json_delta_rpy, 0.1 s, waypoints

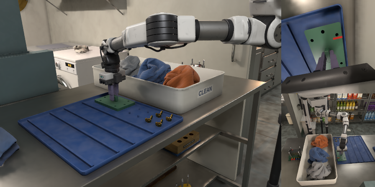R 818 29 33, 0 0 -100, -35 -94 0, 14. Base. Camera 288 906 403, 39 -86 -33, -91 -40 -3

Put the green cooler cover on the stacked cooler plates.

{"arm": {"position": {"x": -0.2, "y": -0.2, "z": 0.2}, "rotation": {"roll": 0.2, "pitch": -0.2, "yaw": -0.4}, "grip": 0.00}, "base": {"forward": -0.7, "left": 0.0, "turn_left": 0.0}}
